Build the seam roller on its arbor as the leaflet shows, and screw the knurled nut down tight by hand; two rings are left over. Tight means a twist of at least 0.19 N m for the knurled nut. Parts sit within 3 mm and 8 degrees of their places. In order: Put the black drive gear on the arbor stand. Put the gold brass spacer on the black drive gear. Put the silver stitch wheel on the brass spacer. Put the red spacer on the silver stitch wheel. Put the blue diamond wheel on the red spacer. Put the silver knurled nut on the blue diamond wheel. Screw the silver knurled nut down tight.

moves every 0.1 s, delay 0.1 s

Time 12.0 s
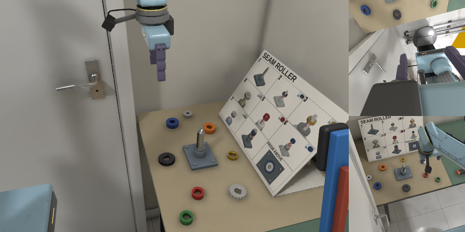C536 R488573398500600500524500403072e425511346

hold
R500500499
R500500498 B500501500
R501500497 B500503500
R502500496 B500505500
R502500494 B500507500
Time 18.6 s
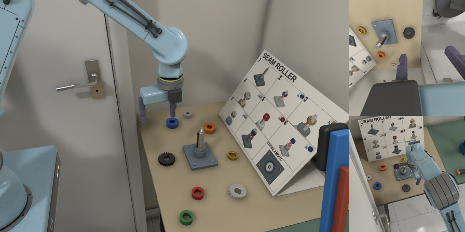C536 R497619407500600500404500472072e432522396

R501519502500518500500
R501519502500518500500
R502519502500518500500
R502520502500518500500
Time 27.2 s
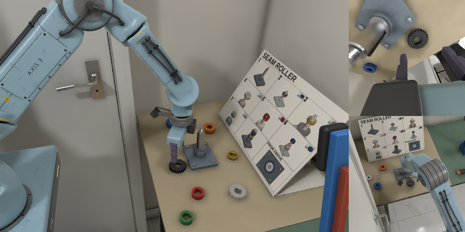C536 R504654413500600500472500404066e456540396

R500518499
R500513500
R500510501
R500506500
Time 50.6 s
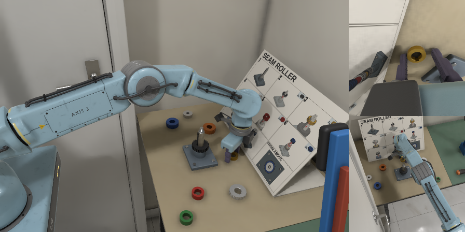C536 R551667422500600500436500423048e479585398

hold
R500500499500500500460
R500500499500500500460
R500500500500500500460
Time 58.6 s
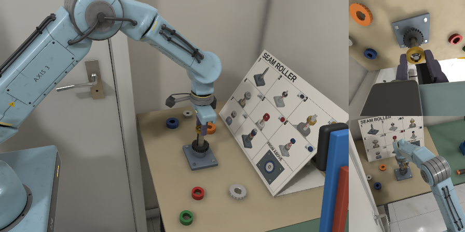C536 R519639422500600500524500403034e459541392

R500502500
hold
R500502500
R500502500
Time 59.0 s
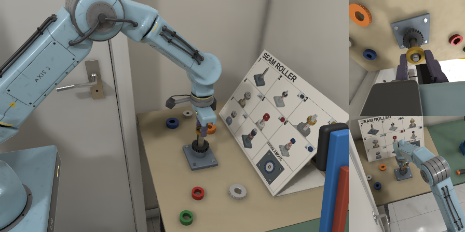C536 R519640422500600500524500403034e460541392

R500502500
R500502500
R500503500
R500503501
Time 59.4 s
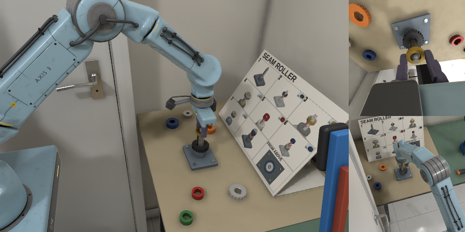C536 R519641422500600500524500403034e460542392

R500504501
R500504501
R499505501
R499505501
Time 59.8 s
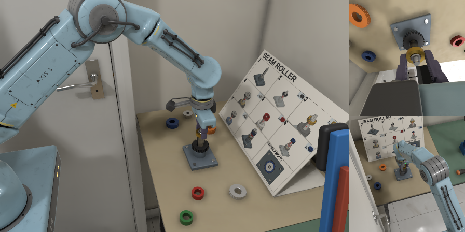C536 R519643422500600500524500403034e461543393

R500505501
R500505501
R500505501
R500506500
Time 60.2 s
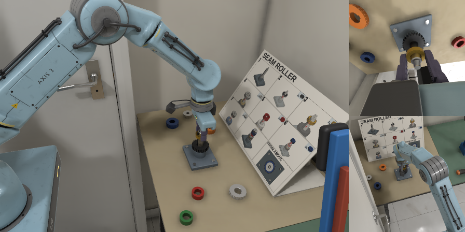C536 R519645422500600500524500403034e462544393

R500506500
R500506500
R500505501
R500504501
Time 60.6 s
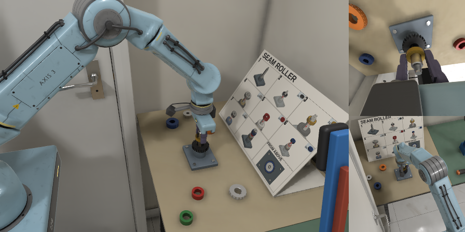C536 R519647422500600500524500403034e462545393

R500504501
R500506501
R500506501
R500505500
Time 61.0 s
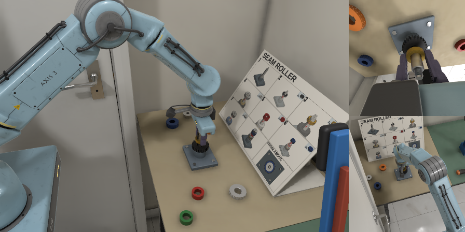C536 R519649422500600500524500403034e463546394

R500504500
R499504500
R499503500
R500502500
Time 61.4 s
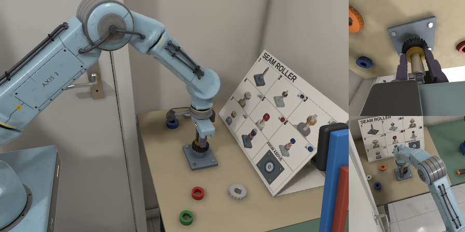C536 R519651422500600500524500403034e464547394

hold
hold
hold
R500500500500500500526
hold
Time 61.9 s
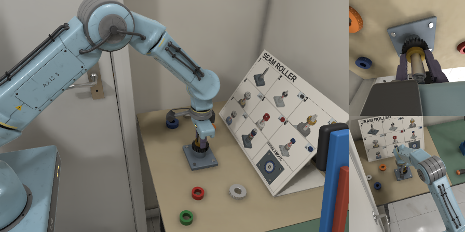C536 R519652422500600500524500403034e464547394

hold
hold
hold
hold
